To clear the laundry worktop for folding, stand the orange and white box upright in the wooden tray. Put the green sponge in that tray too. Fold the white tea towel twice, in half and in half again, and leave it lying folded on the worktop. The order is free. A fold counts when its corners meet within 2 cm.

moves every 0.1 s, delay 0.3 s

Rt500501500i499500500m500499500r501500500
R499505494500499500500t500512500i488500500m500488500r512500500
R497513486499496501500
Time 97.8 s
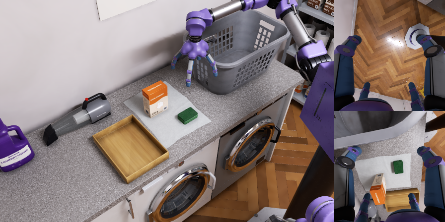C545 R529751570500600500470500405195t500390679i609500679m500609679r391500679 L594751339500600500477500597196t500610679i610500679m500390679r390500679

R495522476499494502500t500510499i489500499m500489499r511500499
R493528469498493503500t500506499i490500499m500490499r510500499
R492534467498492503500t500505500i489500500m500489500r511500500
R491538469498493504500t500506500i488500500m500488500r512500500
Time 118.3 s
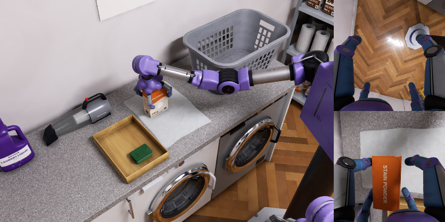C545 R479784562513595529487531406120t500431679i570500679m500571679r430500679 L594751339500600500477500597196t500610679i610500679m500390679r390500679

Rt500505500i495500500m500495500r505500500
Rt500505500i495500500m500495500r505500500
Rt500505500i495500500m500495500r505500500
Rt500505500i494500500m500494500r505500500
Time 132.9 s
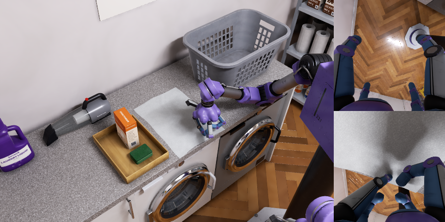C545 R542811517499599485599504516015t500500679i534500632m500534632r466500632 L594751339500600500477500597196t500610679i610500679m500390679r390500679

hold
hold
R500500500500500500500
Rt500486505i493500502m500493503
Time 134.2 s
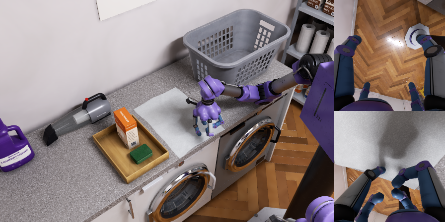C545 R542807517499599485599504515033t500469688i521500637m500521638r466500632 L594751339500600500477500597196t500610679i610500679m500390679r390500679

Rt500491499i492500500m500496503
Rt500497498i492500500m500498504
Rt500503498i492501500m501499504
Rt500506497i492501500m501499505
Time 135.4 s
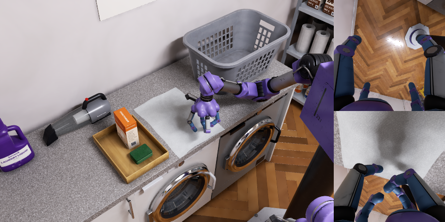C545 R540803518496599484599506509034t500462681i495500640m500515654r466500632 L594751339500600500477500597196t500610679i610500679m500390679r390500679

R474497512501519501500i492500498m500503505
R474497512501519501500i494500499m500503505
R475498512502519501500i496500501m500503505
R475498512502519502500i497500502m500503505
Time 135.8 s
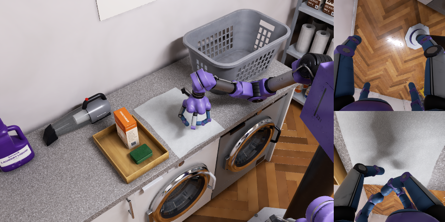C545 R527801523491599487598506479031t500468677i485500639m500519661r466500632 L594751339500600500477500597196t500610679i610500679m500390679r390500679

R475498512501519502500i498500503m500504505
R476498512501519501500i499500504m500504505
R476498512501519501500i500500504m500504505
R477498513501519502500m500505504
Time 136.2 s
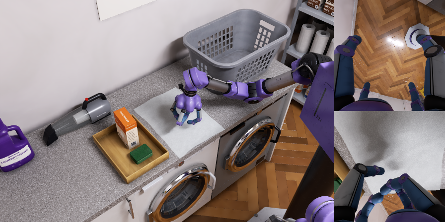C545 R516800529487599492588508453035t500468677i482500643m500523667r465500632 L594751339500600500477500597196t500610679i610500679m500390679r390500679

R477498514501519502500t500499501m500505504
R477498513502519502500t500498502m500505504
R477498513502519502500m500504504
R478498513501519502500t500499501m500504503
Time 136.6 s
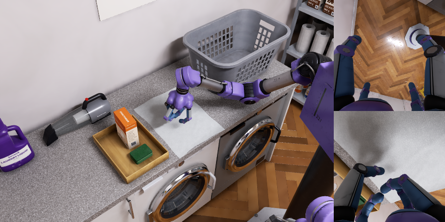C545 R506799535485599497571509430041t500468677i482500647m500528673r466500632 L594751339500600500477500597196t500610679i610500679m500390679r390500679

R479498514501518502500
R479499513501518502500m500501501
R479499513501519502500
R479499513501519502500
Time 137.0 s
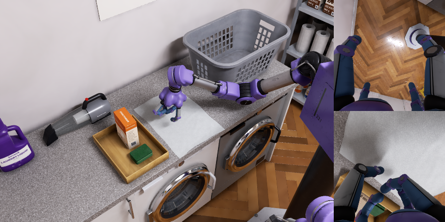C545 R496799540483599503549511413049t500466679i482500647m500534678r466500632 L594751339500600500477500597196t500610679i610500679m500390679r390500679

R480499514501519503500
R481499514501519503500
R481500514501519503500
R481500513501519503500
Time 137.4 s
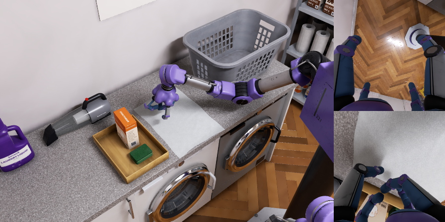C545 R488798546483598508527512404050t500466679i482500647m500535679r466500632 L594751339500600500477500597196t500610679i610500679m500390679r390500679

R482500513501519503500
R482500513500519504500
R483501513500518504500
R484501513501518504500
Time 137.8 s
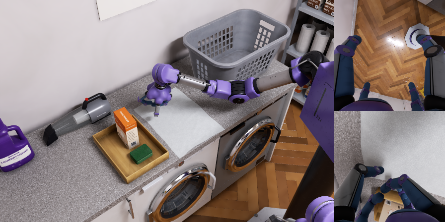C545 R479798553483597514495513401050t500466679i482500647m500535679r466500632 L594751339500600500477500597196t500610679i610500679m500390679r390500679

R484501513501519504500
R484502513500519504500
R485503513500519504500
R487504513500518504500
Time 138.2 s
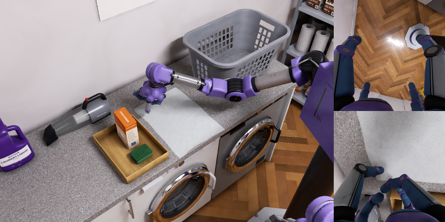C545 R472799558483597519468513406049t500466679i482500647m500535679r466500632 L594751339500600500477500597196t500610679i610500679m500390679r390500679

R488504513499518504500
R489505512499517504500
R490505511499516504500
R493505508498513503500
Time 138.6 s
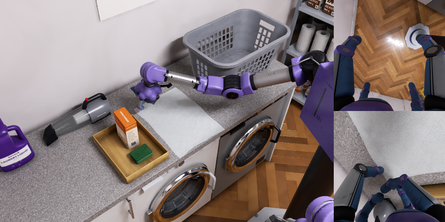C545 R466800564484596523443510419049t500466679i482500647m500535679r466500632 L594751339500600500477500597196t500610679i610500679m500390679r390500679

R495503507498510503500
R498502504
hold
hold
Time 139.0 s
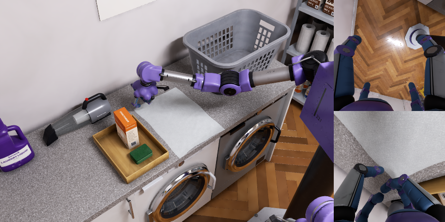C545 R462802568485596524426505433049t500466679i482500647m500535679r466500632 L594751339500600500477500597196t500610679i610500679m500390679r390500679

hold
hold
R500500500500501500500
hold
R499500500500500500500
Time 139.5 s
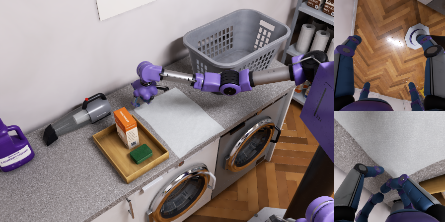C545 R462802569484596524424504435049t500466679i482500647m500535679r466500632 L594751339500600500477500597196t500610679i610500679m500390679r390500679

hold
hold
hold
R500507501498501499500
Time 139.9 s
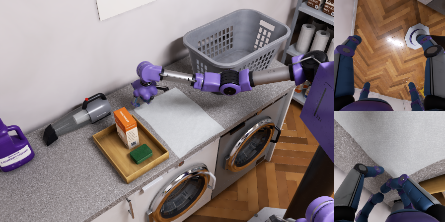C545 R462802569485596524424504435049t500466679i482500647m500535679r466500632 L594751339500600500477500597196t500610679i610500679m500390679r390500679

R499514502496502499500
R499516503495502499500
R499515502496501499500
R499513502497501500500
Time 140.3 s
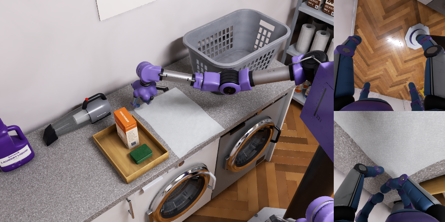C545 R462804569486596522423503436049t500466679i482500647m500535679r466500632 L594751339500600500477500597196t500610679i610500679m500390679r390500679

R499510501
hold
hold
R500503500t500500499m500501501
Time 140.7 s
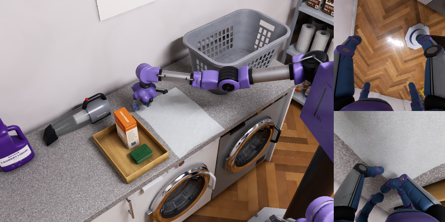C545 R461810570487598517422501437049t500466679i482500647m500535679r466500632 L594751339500600500477500597196t500610679i610500679m500390679r390500679

hold
Rt500501498
R501501500t500500499m500503502
Rt500499501m500505502
Rm500506502
R500501500
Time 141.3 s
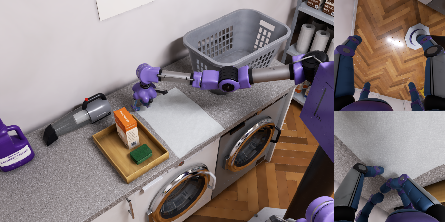C545 R461811570486598517422500437047t500466677i482500647m500533678r466500632 L594751339500600500477500597196t500610679i610500679m500390679r390500679

Rm500506502
hold
Rt500512501m500505501
Rt500510503m500492501
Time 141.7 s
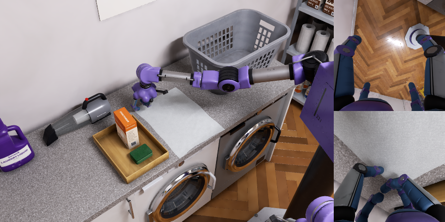C545 R461810570486598517422500437051t500465679i482500647m500535679r466500632 L594751339500600500477500597196t500610679i610500679m500390679r390500679

Rt500510502
Rt500511501
Rt500511500
Rt500512499
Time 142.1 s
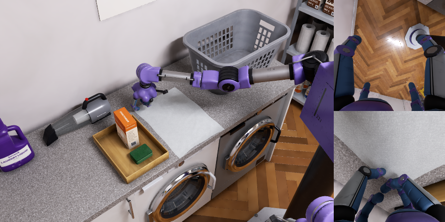C545 R461810570486598517422500437041t500474681i482500647m500534680r466500632 L594751339500600500477500597196t500610679i610500679m500390679r390500679

Rt500512498
Rt500516495
Rt500516493
Rt500506495m501500500
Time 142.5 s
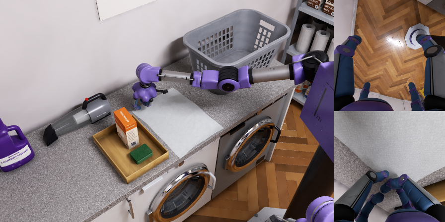C545 R461810570487598518422501437021t500487681i482500647m500528680r466500632 L594751339500600500477500597196t500610679i610500679m500390679r390500679

Rt500495500
Rt500492502
Rt500493502
Rt500496501m501492500
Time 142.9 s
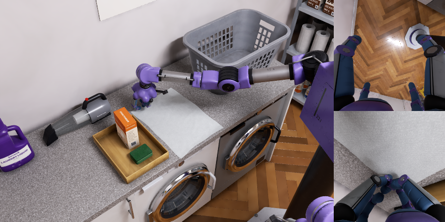C545 R461810570486598517422500437008t500499676i481501646m499526680r466500632 L594751339500600500477500597196t500610679i610500679m500390679r390500679

hold
hold
hold
hold
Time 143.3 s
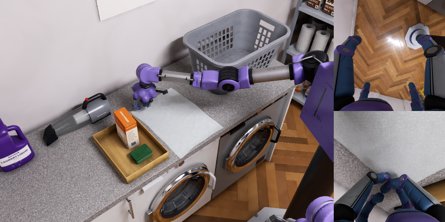C545 R461810570486598517422500437013t500491678i481500647m499523680r466500632 L594751339500600500477500597196t500610679i610500679m500390679r390500679

hold
hold
hold
hold
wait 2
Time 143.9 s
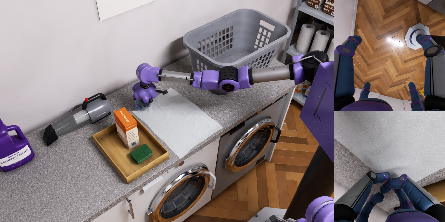C545 R461810570486598517422500437009t500491678i481500647m499519679r466500632 L594751339500600500477500597196t500610679i610500679m500390679r390500679

hold
Rm501492499
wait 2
Rm501496499
Rm501496499
